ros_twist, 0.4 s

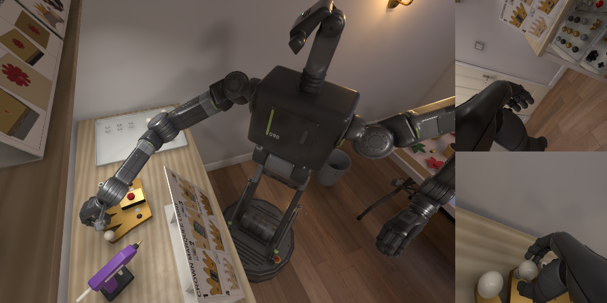R 554 -465 61, -1 -1 -100, 54 -84 0, 38, tips 17 20 125, 25 73 126, 6 73 125, -10 42 57, -22 42 51. L 113 434 162, 36 27 -89, -77 63 -11, 60, tips 15 -9 124, 21 -84 125, 4 -84 125, -12 -85 122, -27 -84 111. Base. Camera 632 90 896, -58 -31 -75, -53 85 5

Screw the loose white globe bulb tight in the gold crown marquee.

right_twist: {linear: {x: -0.002, y: 0.003, z: 0.002}, angular: {x: 0.01, y: 0.00, z: 1.80}}
right_gripper: {position: 0.039}
right_thumb: {thumb_x: -0.003, thumb_y: 0.001, thumb_z: 0.000}
right_index: {index_x: -0.002, index_y: 0.001, index_z: 0.000}
right_middle: {middle_x: 0.003, middle_y: 0.002, middle_z: 0.000}
right_ring: {ring_x: 0.000, ring_y: -0.002, ring_z: 0.009}
right_little: {little_x: 0.000, little_y: -0.006, little_z: 0.015}
left_twist: {linear: {x: 0.000, y: 0.000, z: 0.000}, angular: {x: 0.00, y: 0.00, z: 0.00}}
left_gripper: {position: 0.060}
left_thumb: {thumb_x: 0.000, thumb_y: 0.000, thumb_z: 0.000}
left_index: {index_x: 0.000, index_y: 0.000, index_z: 0.000}
left_middle: {middle_x: 0.000, middle_y: 0.000, middle_z: 0.000}
left_ring: {ring_x: 0.000, ring_y: 0.000, ring_z: 0.000}
left_little: {little_x: 0.000, little_y: 0.000, little_z: 0.000}
cmd_vel: {linear: {x: 0.000, y: 0.000}, angular: {z: 0.000}}
